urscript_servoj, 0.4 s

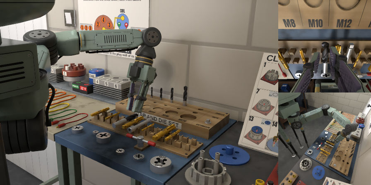R joints -53 107 90 87 61 108 -36, 691 79 67, -36 -1 -93, 1 -100 0, 22. Torso joints 619. Base. Camera -40 -521 416, 75 59 -30, 62 -78 1
servoj([-0.9259, 1.8608, 1.5683, 1.5181, 1.0633, 1.8852, -0.6369])
rq_move(208)
set_torso([0.619])
set_base([0.000, 0.000, 0.0000])

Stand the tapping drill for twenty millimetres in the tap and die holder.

servoj([-0.9296, 1.8444, 1.5817, 1.5346, 1.0817, 1.8641, -0.6403])
set_base([0.000, 0.000, 0.0003])
